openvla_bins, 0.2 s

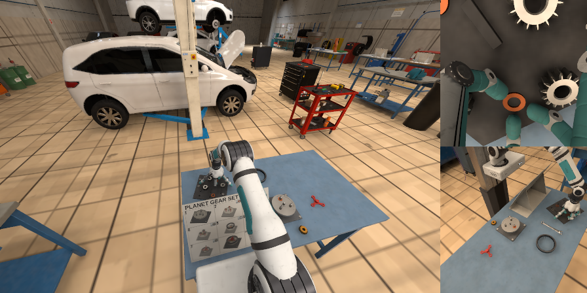R -26 251 1079, 0 77 63, 9 -63 77, 32, tips 0 -24 133, 112 -36 130, 14 19 133, -14 19 133, -109 -35 133. Base. Camera 883, 0 -78 -63

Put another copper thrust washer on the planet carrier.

128 128 128 128 128 128 36 128 131 128 128 128 128 126 125 128 130 125 128 128 128 128 128 128 128
